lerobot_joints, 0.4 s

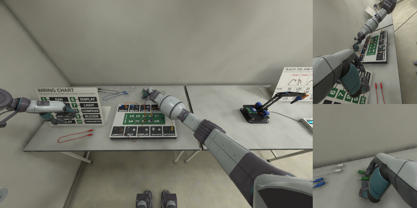R joints 53 10 -58 63 10 -35 93, 850 119 -1, 23 62 -75, 94 -34 0, 10, tips 26 36 133, 26 78 134, 9 54 93. L joints 86 100 -93 116 116 -46 -55, 431 499 231, 0 0 -100, -58 82 0, 6, tips 24 -40 133, 26 -77 135, 9 -54 92. Torso joints 547. Base. Head 0 51. Camera 128 0 741, 63 0 -77, 0 -100 0
{"right_j1.pos": 53.1, "right_j2.pos": 10.2, "right_j3.pos": -58.2, "right_j4.pos": 62.6, "right_j5.pos": 10.3, "right_j6.pos": -34.9, "right_j7.pos": 93.4, "right_grip.pos": 8, "right_thumb_x.pos": 25.6, "right_thumb_y.pos": 35.7, "right_thumb_z.pos": 132.8, "right_index_x.pos": 26.3, "right_index_y.pos": 77.6, "right_index_z.pos": 134.4, "right_middle_x.pos": 8.6, "right_middle_y.pos": 54.2, "right_middle_z.pos": 93.0, "left_j1.pos": 85.6, "left_j2.pos": 100.3, "left_j3.pos": -92.8, "left_j4.pos": 115.8, "left_j5.pos": 115.5, "left_j6.pos": -46.0, "left_j7.pos": -55.2, "left_grip.pos": 5, "left_thumb_x.pos": 23.9, "left_thumb_y.pos": -39.8, "left_thumb_z.pos": 133.4, "left_index_x.pos": 26.3, "left_index_y.pos": -77.1, "left_index_z.pos": 135.2, "left_middle_x.pos": 8.6, "left_middle_y.pos": -54.5, "left_middle_z.pos": 92.4, "t1.pos": 547.3, "forward.pos": 0.0, "left.pos": 0.0, "turn_left.pos": 0.0, "pan.pos": 0.0, "tilt.pos": 50.9}

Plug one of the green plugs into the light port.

{"right_j1.pos": 53.1, "right_j2.pos": 8.8, "right_j3.pos": -57.6, "right_j4.pos": 60.1, "right_j5.pos": 8.1, "right_j6.pos": -34.2, "right_j7.pos": 94.5, "right_grip.pos": 8, "right_thumb_x.pos": 20.7, "right_thumb_y.pos": 36.5, "right_thumb_z.pos": 134.3, "right_index_x.pos": 26.0, "right_index_y.pos": 78.9, "right_index_z.pos": 135.4, "right_middle_x.pos": 8.6, "right_middle_y.pos": 54.5, "right_middle_z.pos": 93.5, "left_j1.pos": 85.8, "left_j2.pos": 100.0, "left_j3.pos": -92.6, "left_j4.pos": 115.4, "left_j5.pos": 115.7, "left_j6.pos": -46.3, "left_j7.pos": -55.2, "left_grip.pos": 5, "left_thumb_x.pos": 24.0, "left_thumb_y.pos": -39.9, "left_thumb_z.pos": 133.4, "left_index_x.pos": 26.1, "left_index_y.pos": -77.5, "left_index_z.pos": 135.2, "left_middle_x.pos": 8.6, "left_middle_y.pos": -54.5, "left_middle_z.pos": 92.6, "t1.pos": 545.6, "forward.pos": 0.2, "left.pos": -0.1, "turn_left.pos": 0.0, "pan.pos": -0.1, "tilt.pos": 50.7}
